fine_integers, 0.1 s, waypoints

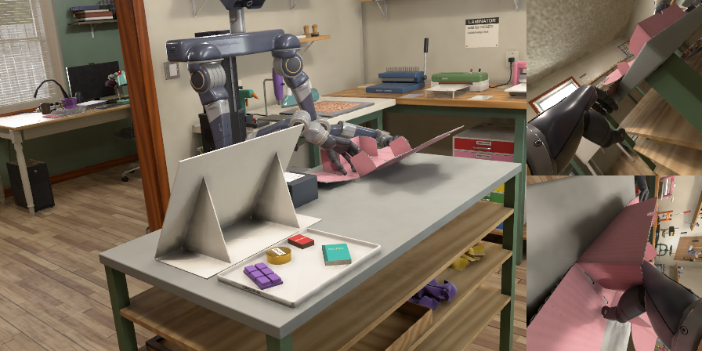R 523 15 869, 64 -6 -76, 0 100 -7, 48, tips 15 15 125, 19 71 124, 4 85 125, -13 80 122, -27 82 109. L 454 424 805, 70 -38 -60, -42 46 -78, 39, tips 15 -19 124, 20 -72 125, 4 -75 125, -13 -75 122, -27 -77 109. Base. Camera 1660 -1442 1385, -71 65 -27, 69 71 -9
52270,1466,86942,-309,24408,-894,4844,1543,1453,12509,1852,7120,12403,415,8475,12461,-1252,8050,12158,-2737,8223,10909,45450,42417,80466,-10203,21924,-9715,3950,1486,-1879,12407,1990,-7203,12518,419,-7455,12528,-1256,-7529,12186,-2737,-7692,10911,0,0,0

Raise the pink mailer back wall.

52144,1398,86118,-432,24430,-1025,4392,1556,1537,12413,2103,7184,12558,418,7569,12484,-1251,6883,12159,-2740,7123,10909,45308,40192,88123,-7843,23600,-10339,4115,1511,-1841,12448,2239,-7635,12515,416,-7497,12532,-1258,-7513,12182,-2735,-7640,10919,72,30,-12
